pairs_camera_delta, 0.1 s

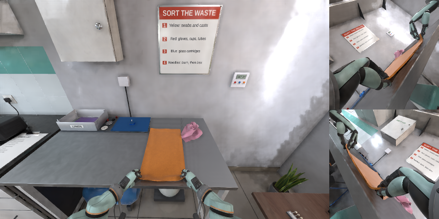R 91 340 555, -33 37 87, -39 -89 23, 0, tips 11 32 106, 18 42 106, 5 43 107. L -126 341 558, 35 37 86, -40 89 -22, 0, tips 11 -31 105, 16 -40 105, 2 -43 107. Base. Head 1 27. Camera 596, 0 -87 -50

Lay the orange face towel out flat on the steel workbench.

R: position x=+0 y=-3 z=+2 thumb thumb_x=+2 thumb_y=+15 thumb_z=-5 index index_x=-1 index_y=-7 index_z=-3 middle middle_x=-1 middle_y=-5 middle_z=-3 | L: position x=-2 y=+0 z=+0 thumb thumb_x=+2 thumb_y=-14 thumb_z=-4 index index_x=+1 index_y=+4 index_z=-2 middle middle_x=+1 middle_y=+4 middle_z=-3 | base forward=+0 left=+0 turn_left=+0.0 | head pan=+0.1 tilt=+0.1
